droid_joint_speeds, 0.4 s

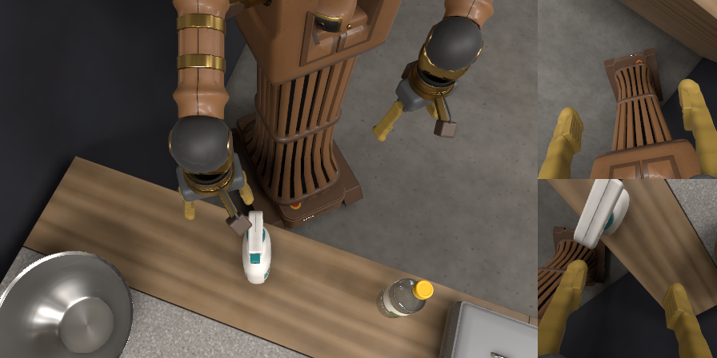R joints 159 7 -23 93 3 -64 -16, 438 -409 305, 0 0 -100, -16 -99 0, 81. L joints 147 -9 43 84 -18 -67 48, 429 -36 281, 0 0 -100, 0 -100 0, 100. Torso joints 473. Camera 681 -442 970, -34 17 -93, 42 91 1

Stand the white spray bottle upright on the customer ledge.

[-0.19, -0.16, 0.03, -0.21, 0.20, -0.09, 0.44, 0.29, 0.00, 0.00, 0.00, 0.00, 0.00, 0.00, 0.00, 0.00, 0.000]
